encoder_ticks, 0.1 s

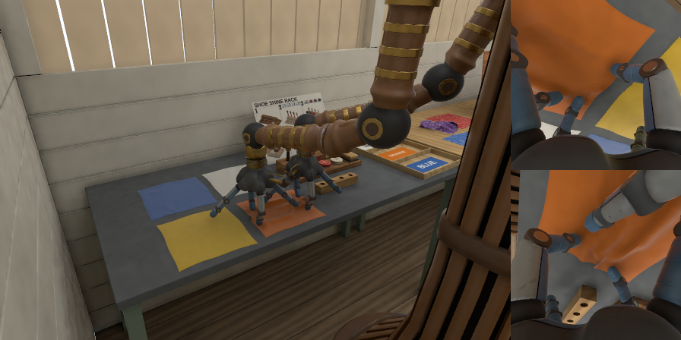R joints -38 17 -11 58 3 -75 65, 470 150 19, 0 -1 -100, 95 -31 0, 75, tips 0 -47 179, 146 0 157, 0 47 179, -145 0 159. L joints 7 -3 7 82 0 -79 -32, 480 346 19, 0 1 -100, -95 30 0, 75, tips 0 48 179, 145 0 159, 0 -47 179, -146 0 157. Torso joints 693. Base. Camera -364 844 640, 78 -46 -42, -51 -86 -1
1613,2236,1928,2708,2080,1200,2793,75,0,-47,179,146,0,157,0,47,179,-145,0,159,2131,2008,2122,2986,2047,1152,1689,75,0,48,179,145,0,159,0,-47,179,-146,0,157,693,0,0,2048

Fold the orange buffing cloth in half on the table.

1612,2237,1928,2701,2080,1206,2794,60,0,-42,179,146,0,158,0,42,179,-146,0,157,2132,2010,2122,2978,2047,1156,1689,67,0,46,178,146,0,157,0,-43,179,-146,0,158,692,0,0,2048
